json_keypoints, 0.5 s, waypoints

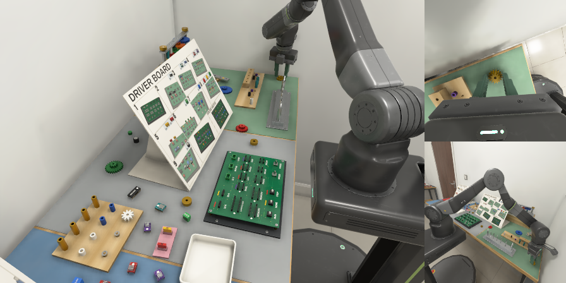R 302 -634 826, -4 -16 -99, -96 27 0, 33. Camera 305 602 1372, 20 -76 -62, -97 -26 1
{"arm": {"points": [307.6, -615.7, 944.7, 327.7, -641.6, 826.3, 276.8, -627.0, 826.3]}}

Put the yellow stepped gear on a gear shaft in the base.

{"arm": {"points": [307.6, -615.6, 940.8, 327.7, -641.7, 822.4, 276.9, -627.0, 822.4]}}
